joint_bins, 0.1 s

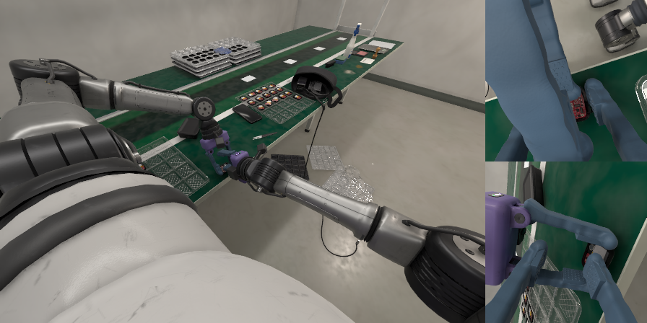R joints 68 -22 -104 68 -132 18 -62, 334 376 54, 6 88 -47, -3 -47 -88, 42. L joints -13 88 -11 114 107 -61 -80, 335 380 20, -3 -46 -89, -100 7 0, 42. Torso joints 155. Camera 95 56 492, 47 47 -75, 71 -71 0

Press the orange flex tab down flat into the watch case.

129 130 130 132 127 130 129 106 128 128 128 128 128 128 128 64 128
